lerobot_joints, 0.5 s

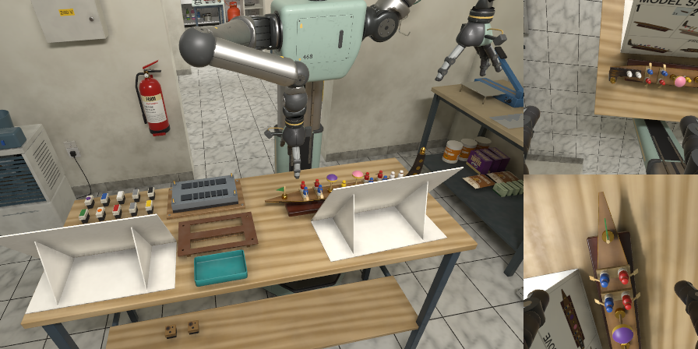R joints 101 39 -116 134 -70 -5 7, 354 -165 218, -3 1 -100, -99 10 3, 118, tips 0 -68 145, 23 102 129, 0 68 147, -23 97 134. L joints -6 142 17 121 -62 45 -125, 419 343 496, 0 0 -100, 0 -100 0, 126, tips 0 76 145, 23 -102 129, 0 -74 147, -23 -102 129. Torso joints 909. Base. Camera 1271 -446 850, -80 15 -58, 20 98 -3
{"right_j1.pos": 101.0, "right_j2.pos": 39.3, "right_j3.pos": -115.6, "right_j4.pos": 134.2, "right_j5.pos": -70.1, "right_j6.pos": -5.0, "right_j7.pos": 7.4, "right_grip.pos": 94, "right_thumb_x.pos": 0.0, "right_thumb_y.pos": -68.3, "right_thumb_z.pos": 145.3, "right_index_x.pos": 23.0, "right_index_y.pos": 102.3, "right_index_z.pos": 129.3, "right_middle_x.pos": 0.0, "right_middle_y.pos": 67.6, "right_middle_z.pos": 147.0, "right_ring_x.pos": -23.0, "right_ring_y.pos": 97.4, "right_ring_z.pos": 133.7, "left_j1.pos": -6.4, "left_j2.pos": 141.6, "left_j3.pos": 17.5, "left_j4.pos": 121.0, "left_j5.pos": -61.6, "left_j6.pos": 45.1, "left_j7.pos": -125.5, "left_grip.pos": 100, "left_thumb_x.pos": 0.0, "left_thumb_y.pos": 75.5, "left_thumb_z.pos": 145.0, "left_index_x.pos": 23.0, "left_index_y.pos": -102.4, "left_index_z.pos": 129.2, "left_middle_x.pos": 0.0, "left_middle_y.pos": -74.1, "left_middle_z.pos": 146.5, "left_ring_x.pos": -23.0, "left_ring_y.pos": -102.4, "left_ring_z.pos": 129.2, "t1.pos": 908.6, "forward.pos": 0.0, "left.pos": 0.0, "turn_left.pos": 0.0}

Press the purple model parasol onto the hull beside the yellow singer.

{"right_j1.pos": 104.5, "right_j2.pos": 55.5, "right_j3.pos": -120.5, "right_j4.pos": 137.2, "right_j5.pos": -71.2, "right_j6.pos": -7.8, "right_j7.pos": -6.2, "right_grip.pos": 95, "right_thumb_x.pos": 0.0, "right_thumb_y.pos": -70.2, "right_thumb_z.pos": 145.0, "right_index_x.pos": 23.0, "right_index_y.pos": 102.3, "right_index_z.pos": 129.2, "right_middle_x.pos": 0.0, "right_middle_y.pos": 68.0, "right_middle_z.pos": 147.1, "right_ring_x.pos": -23.0, "right_ring_y.pos": 101.9, "right_ring_z.pos": 129.3, "left_j1.pos": -6.7, "left_j2.pos": 141.5, "left_j3.pos": 17.5, "left_j4.pos": 121.2, "left_j5.pos": -61.4, "left_j6.pos": 44.6, "left_j7.pos": -125.2, "left_grip.pos": 100, "left_thumb_x.pos": 0.0, "left_thumb_y.pos": 75.7, "left_thumb_z.pos": 144.9, "left_index_x.pos": 23.0, "left_index_y.pos": -103.1, "left_index_z.pos": 128.7, "left_middle_x.pos": 0.0, "left_middle_y.pos": -74.1, "left_middle_z.pos": 146.5, "left_ring_x.pos": -23.0, "left_ring_y.pos": -103.1, "left_ring_z.pos": 128.7, "t1.pos": 911.8, "forward.pos": 0.0, "left.pos": 0.0, "turn_left.pos": 0.0}
